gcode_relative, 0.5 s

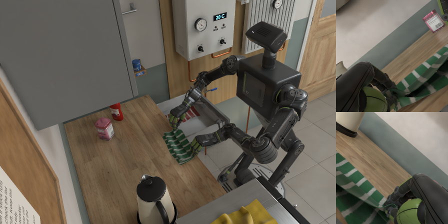R 486 -185 963, 41 11 -90, 88 22 43, 0, tips 16 47 122, 22 55 126, 3 52 124, -12 49 122, -28 51 109. L 479 17 947, 57 -13 -81, -79 19 -58, 0, tips 16 -46 122, 21 -58 126, 4 -54 124, -13 -50 122, -27 -52 110. Base. Camera 939 875 2002, -28 -73 -62, -90 43 -9

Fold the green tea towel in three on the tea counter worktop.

T1 G91 G1 X0.8 Y0.3 Z-3.7 A0.0 B0.3 C0.0 S0.0
T2 G91 G1 X0.8 Y-1.1 Z-5.9 A-0.8 B-3.8 C0.0 S0.0
T2 M100 (thumb) -2.5 25.9 11.0
T2 M100 (index) 0.9 -16.3 5.7
T2 M100 (middle) 0.1 -10.2 3.7
T2 M100 (ring) 0.0 -9.3 0.0
T2 M100 (little) 0.0 -6.2 0.0
